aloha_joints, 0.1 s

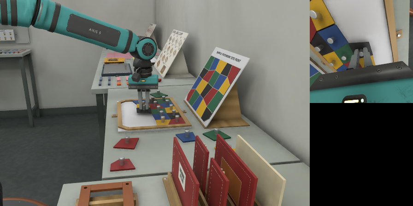R joints -38 2 109 0 69 -59, 531 368 37, 0 0 -100, -99 -13 0, 13. Camera 744 -624 383, -16 94 -31, 99 17 -1
[-0.666, 0.034, 1.895, -0.003, 1.212, -1.038, 0.12]

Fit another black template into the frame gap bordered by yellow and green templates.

[-0.667, 0.035, 1.900, -0.003, 1.205, -1.036, 0.00]
